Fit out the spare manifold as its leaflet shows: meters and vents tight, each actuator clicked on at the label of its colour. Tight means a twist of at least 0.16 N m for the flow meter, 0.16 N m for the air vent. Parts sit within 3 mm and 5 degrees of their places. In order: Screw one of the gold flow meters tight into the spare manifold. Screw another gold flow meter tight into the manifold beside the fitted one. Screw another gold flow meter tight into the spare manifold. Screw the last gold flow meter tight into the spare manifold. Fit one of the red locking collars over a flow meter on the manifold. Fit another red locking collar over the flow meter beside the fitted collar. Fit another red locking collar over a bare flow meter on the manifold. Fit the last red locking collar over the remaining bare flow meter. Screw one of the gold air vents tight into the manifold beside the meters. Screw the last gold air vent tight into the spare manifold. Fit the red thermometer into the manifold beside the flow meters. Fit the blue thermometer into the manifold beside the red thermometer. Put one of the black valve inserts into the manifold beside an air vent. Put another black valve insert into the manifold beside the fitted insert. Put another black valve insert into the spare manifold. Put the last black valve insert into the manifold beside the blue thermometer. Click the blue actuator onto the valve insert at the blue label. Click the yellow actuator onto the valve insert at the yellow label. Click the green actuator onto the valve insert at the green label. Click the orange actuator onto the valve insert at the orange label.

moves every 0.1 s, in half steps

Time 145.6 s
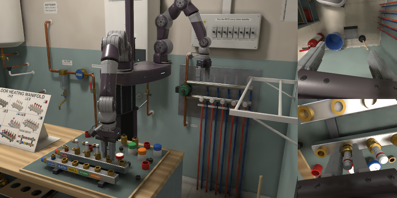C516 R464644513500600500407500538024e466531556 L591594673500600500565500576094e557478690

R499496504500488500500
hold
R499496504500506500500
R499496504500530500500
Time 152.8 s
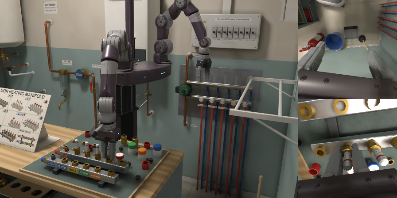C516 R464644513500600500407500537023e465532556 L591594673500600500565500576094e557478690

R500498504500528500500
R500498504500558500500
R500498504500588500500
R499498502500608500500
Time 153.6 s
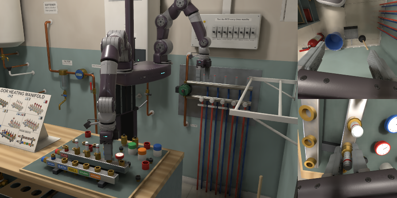C516 R464644514500600500514500599023e465532556 L591594673500600500565500576094e557478690

R499496502500618500500
R499496502500620500500
R500496500500620500500
R500496500500618500500
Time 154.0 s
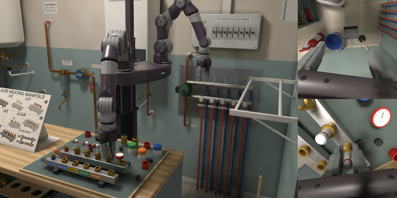C516 R464644514500600500584500554023e465532556 L591594673500600500565500576094e557478690

R500496500499618502500
R500496500499620502500
R498496499498620499500e500494494 Le500502500
R498496499498620499500
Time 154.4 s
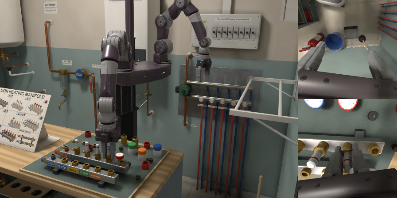C516 R464644514500600500596500471023e465532556 L591594673500600500565500576094e557478690

R498496499499618502500
R497496501499618502500
R497496501499620502500
R497496501499620502500
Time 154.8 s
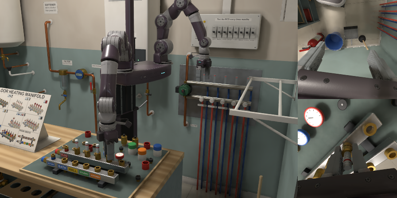C516 R464644514500600500540500408023e465532556 L591594673500600500565500576094e557478690

R497496501499620502500
R497496501499618502500
R497496501499618502500
R497498503500620500500
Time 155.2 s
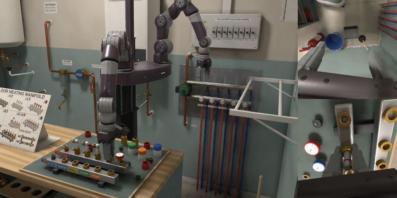C516 R464645513500600500457500410023e466532556 L591594673500600500565500576094e557478690

R497496503500620500500
R497496503499614502500
R499496504500592500500
R499496504500566500500
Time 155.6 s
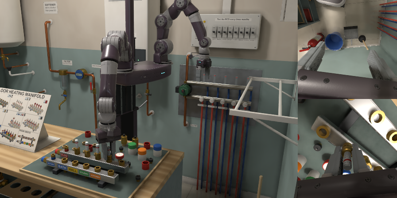C516 R464645513500600500408500462023e465532556 L591594673500600500565500576094e557478690

R498496506500536500500
hold
hold
hold
R499496504500498500514
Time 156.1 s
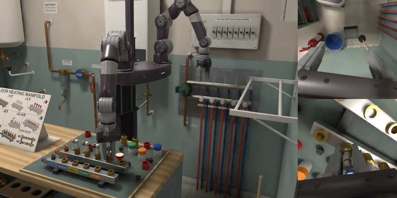C516 R464645513500600500404500472023e465532556 L591594673500600500565500576094e557478690

R499496504500498500512
hold
hold
R501498503500496500500
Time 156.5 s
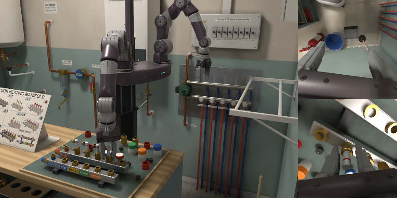C516 R464644513500600500404500471035e465532556 L591594673500600500565500576094e557478690

R501498503500474500500
R499498504500446500500
R499498504500416500500
R499498504500398500500
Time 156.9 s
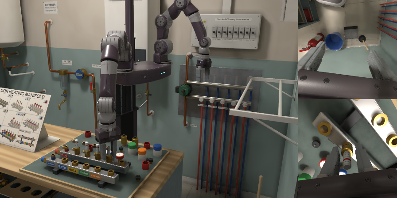C516 R464645513500600500420500440035e465532556 L591594673500600500565500576094e557478690

R499496502500390500500
R501496503500388500500
R502498501500388500500
R501498503500388500500
